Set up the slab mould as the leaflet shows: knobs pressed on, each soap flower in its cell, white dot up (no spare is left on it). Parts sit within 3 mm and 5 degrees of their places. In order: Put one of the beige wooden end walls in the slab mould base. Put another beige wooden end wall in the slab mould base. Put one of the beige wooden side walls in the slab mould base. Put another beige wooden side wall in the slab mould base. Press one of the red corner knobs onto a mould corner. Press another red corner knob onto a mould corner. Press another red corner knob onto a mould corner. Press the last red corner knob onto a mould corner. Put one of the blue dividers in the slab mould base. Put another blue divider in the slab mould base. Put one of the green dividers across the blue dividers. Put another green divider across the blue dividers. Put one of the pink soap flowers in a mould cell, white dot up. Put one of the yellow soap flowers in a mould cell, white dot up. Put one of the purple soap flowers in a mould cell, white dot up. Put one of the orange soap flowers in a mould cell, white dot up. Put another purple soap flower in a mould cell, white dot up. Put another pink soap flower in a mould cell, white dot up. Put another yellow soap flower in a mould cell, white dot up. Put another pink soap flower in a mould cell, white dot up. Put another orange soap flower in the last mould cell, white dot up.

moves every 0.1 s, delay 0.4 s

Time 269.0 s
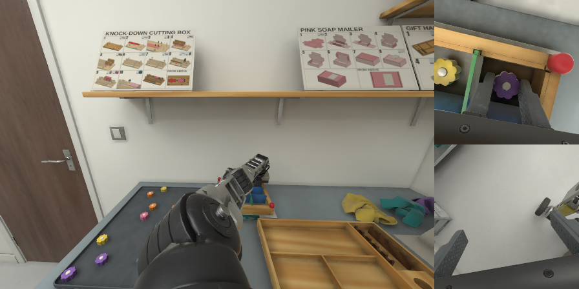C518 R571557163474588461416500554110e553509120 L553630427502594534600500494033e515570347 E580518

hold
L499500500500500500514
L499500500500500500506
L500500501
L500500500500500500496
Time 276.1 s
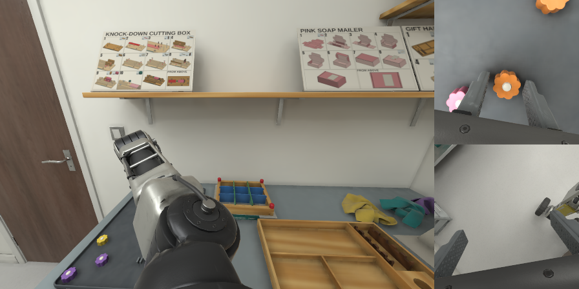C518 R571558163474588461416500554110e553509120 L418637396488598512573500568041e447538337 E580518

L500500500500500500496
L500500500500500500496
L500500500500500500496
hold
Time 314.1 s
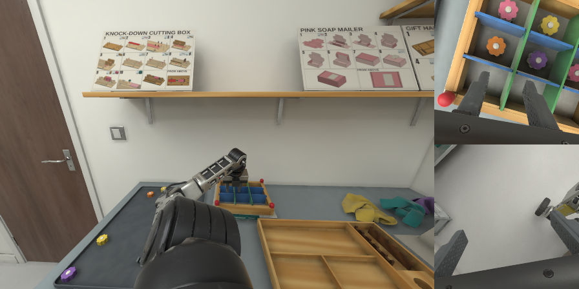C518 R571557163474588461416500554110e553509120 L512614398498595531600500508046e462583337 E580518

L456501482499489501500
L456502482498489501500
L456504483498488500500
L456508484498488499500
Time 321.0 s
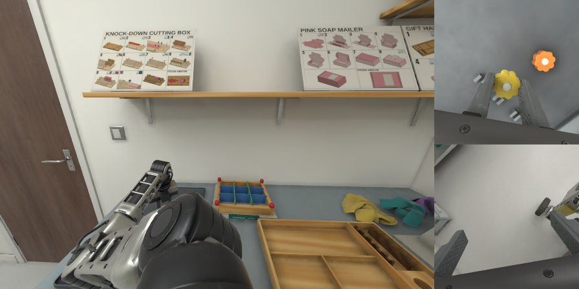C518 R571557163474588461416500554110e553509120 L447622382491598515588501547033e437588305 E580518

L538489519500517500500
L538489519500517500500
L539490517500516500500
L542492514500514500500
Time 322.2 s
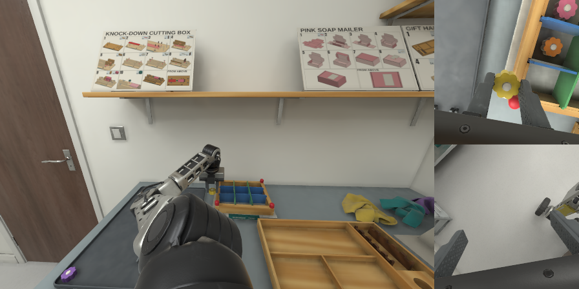C518 R571557163475588461416500554110e553509120 L501614398500598518600501495033e455580334 E580518

L509504499
hold
L500500500
hold
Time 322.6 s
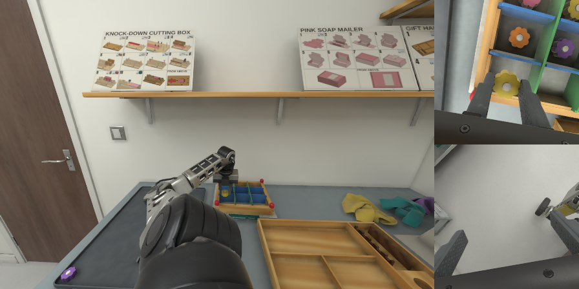C518 R571557163474588461416500554110e553509120 L511616397500598517600501495033e460578338 E580518

hold
L500502500
L500505500
L500510500
L500513500
L500515500
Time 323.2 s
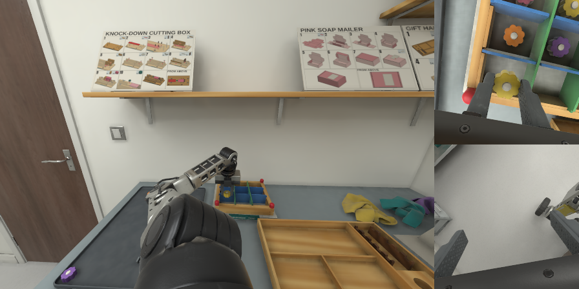C518 R571557163474588461416500554110e553509120 L511617397501598518600500494033e460578338 E580518

L500516500
L500516500
L500516500
L500514500
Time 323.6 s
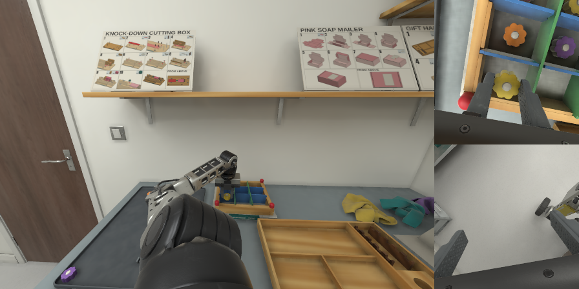C518 R571557163474588461416500554110e553509120 L511622397500598517600500494033e460580337 E580518

L500511500
L500508500
L500506500
L500504500
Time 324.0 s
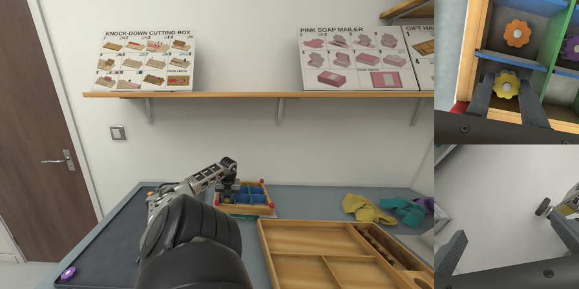C518 R571557163474588461416500554110e553509120 L511629397501598517600500494033e460581336 E580518

L500503500
hold
hold
L500500500500500500514
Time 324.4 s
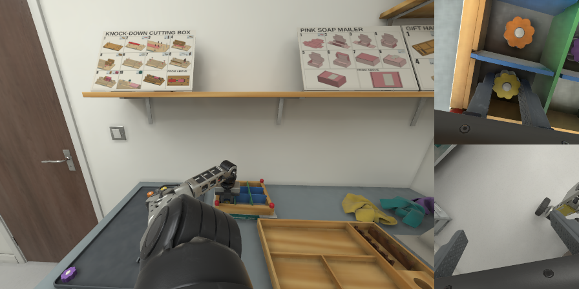C518 R571557163474588461416500554110e553509120 L511632397501598518600500494033e460582336 E580518

L500500500500500500505
L500500500500500500496
hold
L500500500500500500496
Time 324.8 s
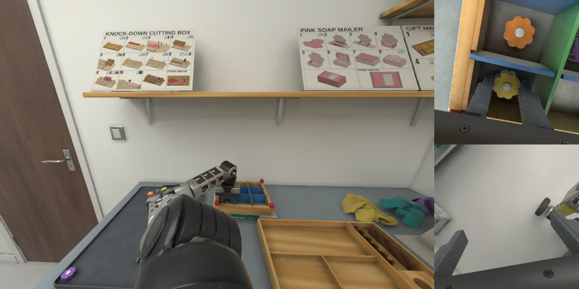C518 R571557163474588461416500554110e553509120 L511632397501598518600500494041e460582336 E580518

hold
hold
hold
hold
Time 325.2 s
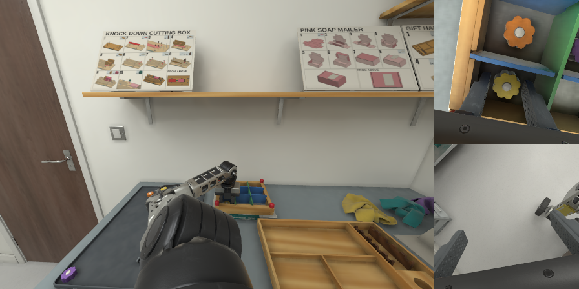C518 R571557163474588461416500554110e553509120 L511632397501598518600500494042e460582336 E580518

L500497500
L500493500
L500488500
L500484500
L500481500
L500479500
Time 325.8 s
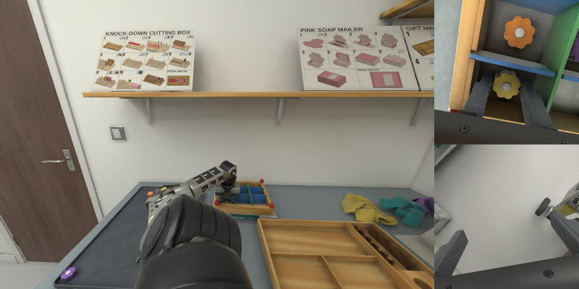C518 R571557163474588461416500554110e553509120 L511632397501598518600500494038e460582336 E580518

L500475500
L500474499500500500507
L496481496
L491489492
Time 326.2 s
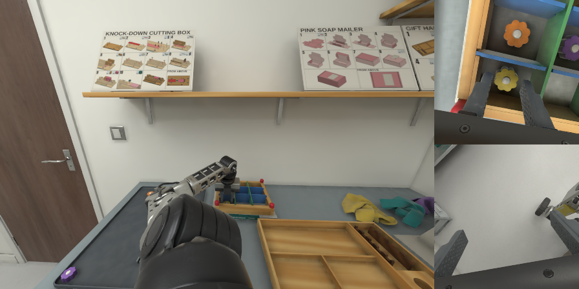C518 R571557163474588461416500554110e553509120 L511624397501598518600500494038e460580337 E580518

L486496487
L482499483501500500500
L476499478
L471499473501501500500
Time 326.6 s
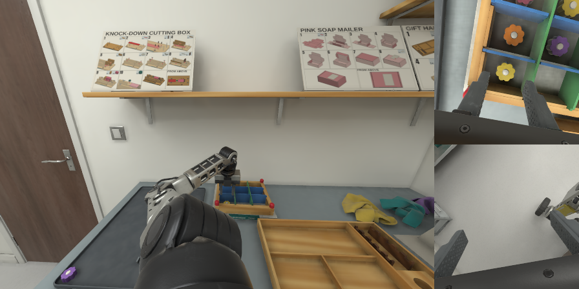C518 R571557163474588461416500554110e553509120 L510615395501598518600500494045e458579337 E580518

L468501471502501500500
L466504471
L467507471501500500500
L468509471
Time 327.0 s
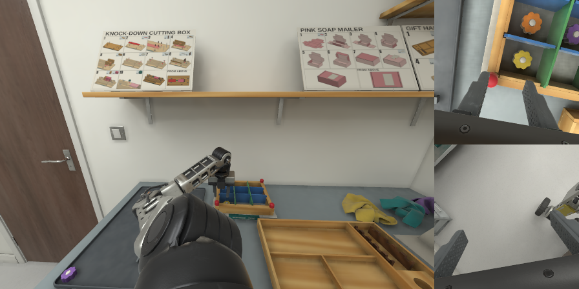C518 R571557163474588461416500554110e553509120 L501614387501598519600500494045e449583327 E580518

L467510472
L467511472500500501500
L469512472
L469513472500500500500
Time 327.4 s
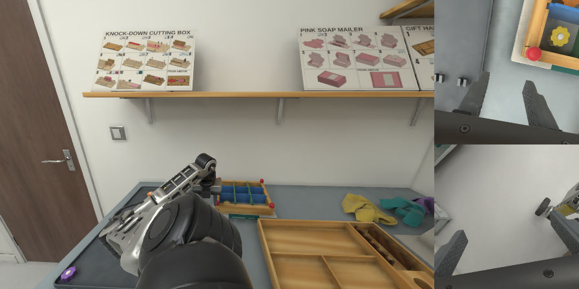C518 R571557163474588461416500554110e553509120 L487616374502598522600500493045e439587310 E580518

L469513472e494503451
L470513473e504511452
L473512475e507509457
L478510478500501500500e504502464
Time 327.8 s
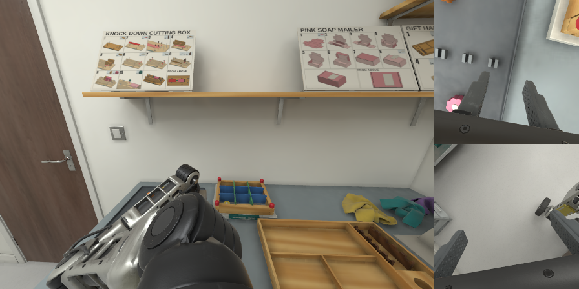C518 R571557163474588461416500554110e553509120 L471621360501597522600500493045e432588290 E580518

L482507483e506503473
L487506488e510509481
L493504494e507507491
L498501498e502502498
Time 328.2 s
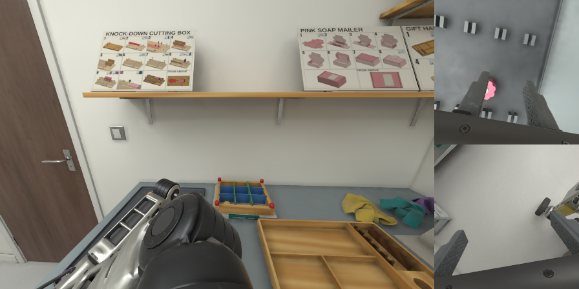C518 R571557163475588461416500554110e553509120 L460626350501597523600500493045e434591271 E580518

hold
L500500500
L500501500
L500506500
